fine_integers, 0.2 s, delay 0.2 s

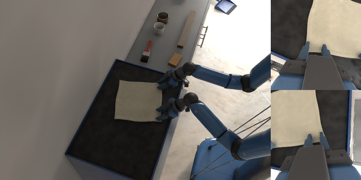R 616 -130 982, 62 17 -77, 27 -96 0, 28. L 563 59 982, 62 18 -77, 27 -96 0, 43. Camera 456 708 2212, 19 -51 -84, -94 -35 0
61617,-12991,98164,-28429,-3963,-10290,2755,56303,5948,98226,-28385,-3916,-10286,4349

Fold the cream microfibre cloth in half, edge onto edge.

61533,-12917,97484,-28397,-3938,-10318,1754,56276,5924,97541,-28375,-3925,-10370,3343
